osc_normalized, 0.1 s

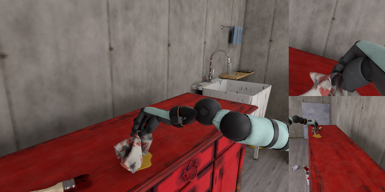R 542 472 1057, 48 40 -78, 87 -7 49, 0, tips 13 39 125, 21 51 126, 5 52 126, -10 43 119, -28 48 109. Base. Camera 85 899 1360, 67 -69 -27, -72 -69 -1

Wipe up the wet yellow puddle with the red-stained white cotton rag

[-0.004, 0.002, -0.100, 0.000, 0.000, 0.000, 1.00, 0.000, 0.000, 0.000, 0.000, 0.000, 0.000, 0.000, 0.000, 0.000, 0.000, 0.000, 0.000, 0.000, 0.000, 0.000, 0.000, 0.000, 0.000]
